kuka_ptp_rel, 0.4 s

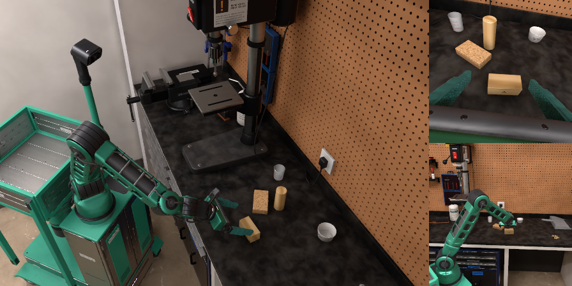R joints 36 25 30 114 -29 10 -43, 919 23 90, 56 55 -63, 70 -71 0, 128. Camera 1186 -859 1329, -29 68 -68, 92 39 -1

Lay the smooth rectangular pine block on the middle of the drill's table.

PTP_REL {A1 1.98, A2 1.81, A3 -1.33, A4 -3.89, A5 -3.54, A6 7.21, A7 -3.56}
